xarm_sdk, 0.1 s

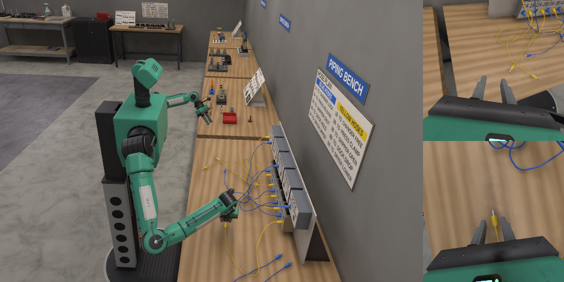R 485 -232 52, 2 38 -93, 100 -6 0, 33. L 382 553 217, 56 -27 -79, -44 -90 0, 33. Base. Camera 387 -1402 1184, 1 87 -50, 100 1 3
right.set_servo_cartesian([484.8, -232.2, 52.1, -179.9, -22.1, 86.3])
right.set_gripper_position(253)
left.set_servo_cartesian([381.7, 553.5, 217.3, 179.8, -38.2, -25.7])
left.set_gripper_position(252)
base.move(0.0, 0.0, 0.0)

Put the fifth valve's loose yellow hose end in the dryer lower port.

right.set_servo_cartesian([485.7, -234.6, 30.4, -179.9, -22.0, 86.0])
left.set_servo_cartesian([381.6, 553.6, 217.2, 179.8, -38.2, -25.7])
base.move(-0.1, 0.0, 0.0)
